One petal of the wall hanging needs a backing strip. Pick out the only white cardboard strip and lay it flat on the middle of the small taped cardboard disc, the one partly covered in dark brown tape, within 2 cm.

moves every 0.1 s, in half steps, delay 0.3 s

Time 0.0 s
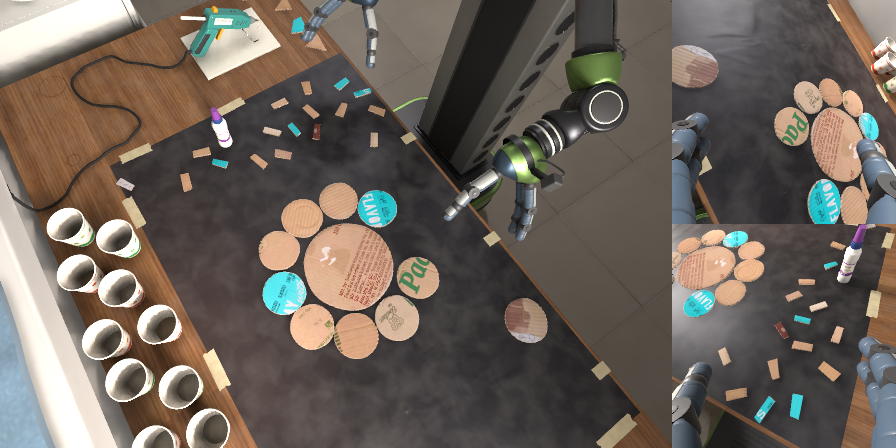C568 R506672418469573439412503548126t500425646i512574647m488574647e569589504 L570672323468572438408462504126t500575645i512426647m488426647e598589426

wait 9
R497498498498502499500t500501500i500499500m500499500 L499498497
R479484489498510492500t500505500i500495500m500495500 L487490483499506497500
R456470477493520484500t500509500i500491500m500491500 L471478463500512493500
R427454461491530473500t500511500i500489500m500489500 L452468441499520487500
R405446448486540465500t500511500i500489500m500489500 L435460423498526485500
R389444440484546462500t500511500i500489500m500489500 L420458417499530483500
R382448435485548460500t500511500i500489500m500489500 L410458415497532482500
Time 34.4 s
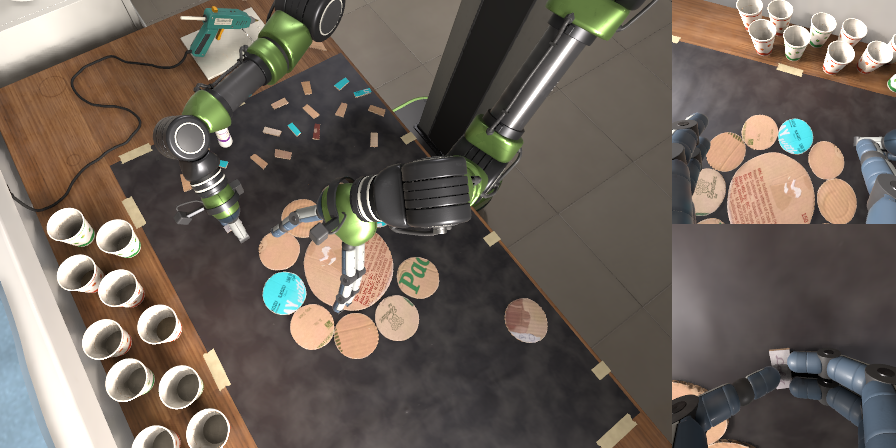C568 R453710335503600497440504580006t500488629i512511631m488511631e493648420 L496658298456581462432497573126t500575645i512426647m488426647e569677352

Rt500489501i500507500m500508500
Rt500493501
Rt500498500
hold
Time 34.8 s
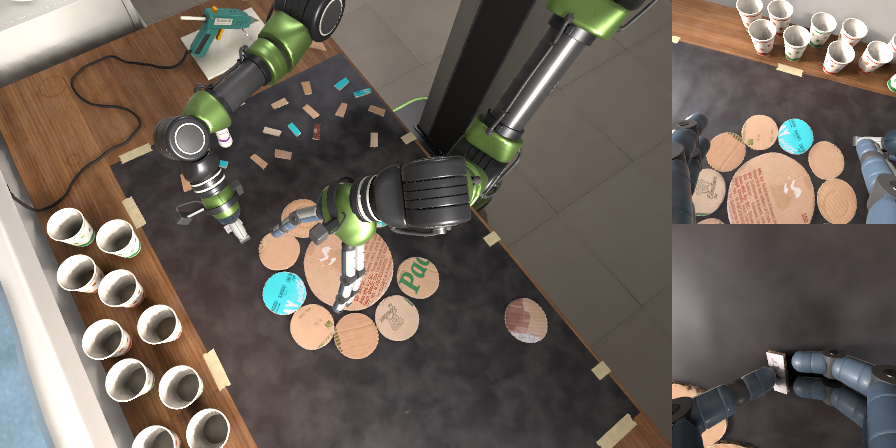C568 R453710335503600497440504580015t500483629i512516630m488515631e493648420 L496658298456581462432497573126t500575645i512426647m488426647e569677352

R502492504
R502480504
R501466506493500503500t500493500i500508500m500508500
R503454507486500508500
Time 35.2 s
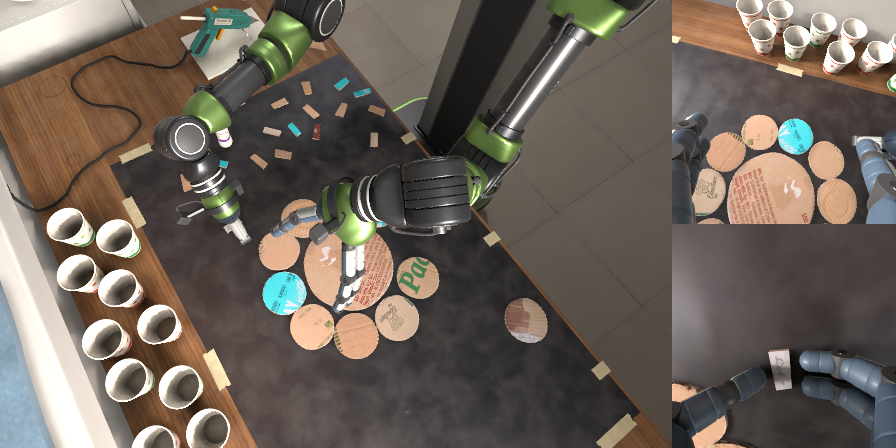C568 R453710335503600497440504580027t500477629i512521630m488521631e493648420 L496658298456581462432497573126t500575645i512426647m488426647e569677352

R506442513477500514500t500493500i500508500m500507500
R512430522471502520500t500488508i500513508m500512508
R517424532465502523500t500493504i500507504m500507504
R524422541461502525500t500488513i500513513m500513513
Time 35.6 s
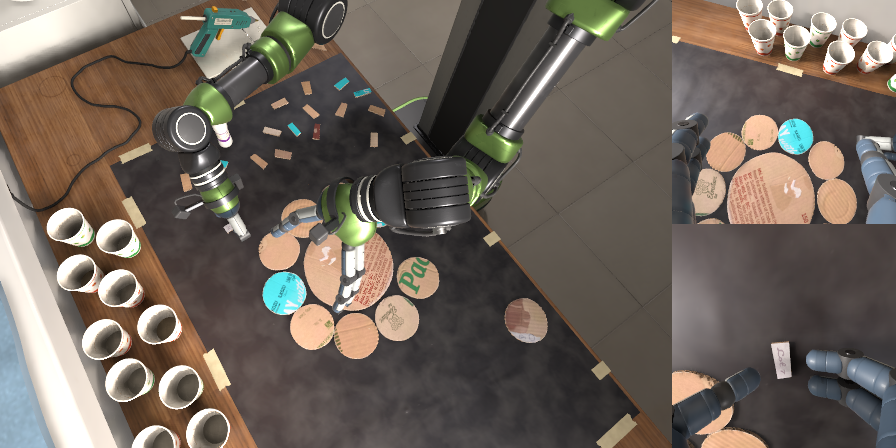C568 R453705335500600493440506580038t500472629i512527631m488527631e494652422 L496658298456581462432497573126t500575645i512426647m488426647e569677352

R527426548461500525500t500487510i500515510m500515510
R530430554460500527500t500478510i500519509m500519509
R530438554463500524500t500476504i500523504m500523504
R527448550467500522500t500476502i500524502m500524502
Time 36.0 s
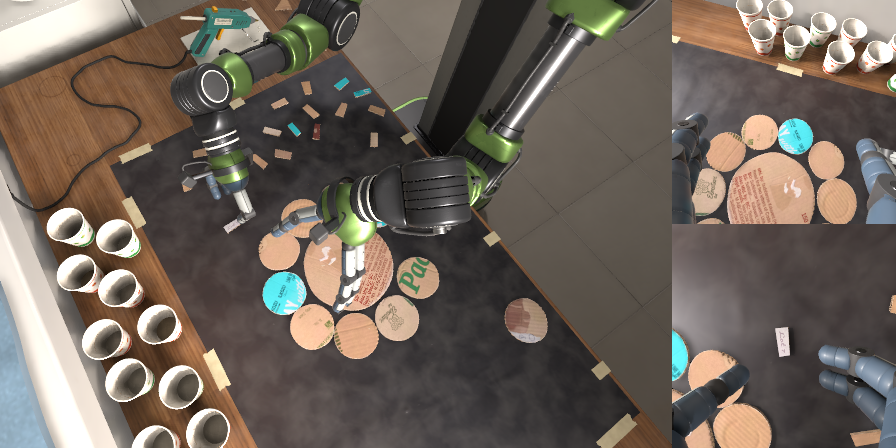C568 R456693339487596474440514579063t500460639i512540640m488540641e501666432 L496658298456581462432497573126t500575645i512426647m488426647e569677352

R520460539476500516500
R513476525485500509500t500490499i500510499m500510499
hold
hold
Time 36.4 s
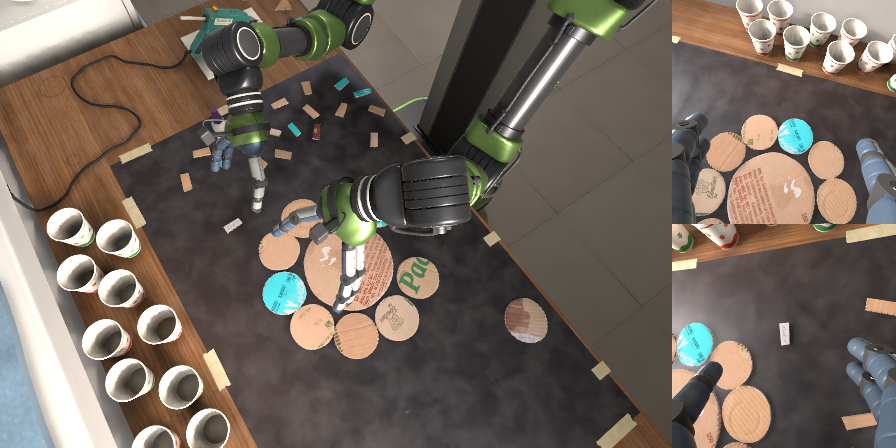C568 R460683347474585454437521575125t500429646i512571647m488571647e511679446 L496658298456581462432497573126t500575645i512426647m488426647e569677352

Rt500499500
hold
hold
hold
R500500500
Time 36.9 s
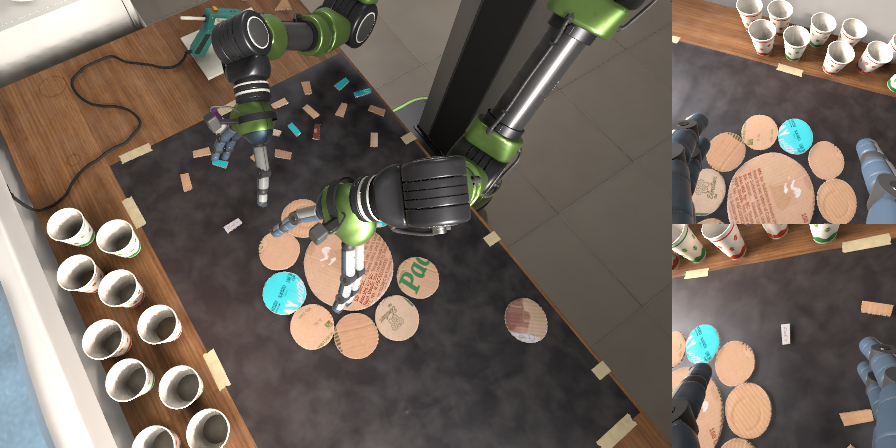C568 R461681348472583452437522574126t500425645i512574646m488574646e512680448 L496658298456581462432497573126t500575645i512426647m488426647e569677352

R498502499
hold
R499500502
hold
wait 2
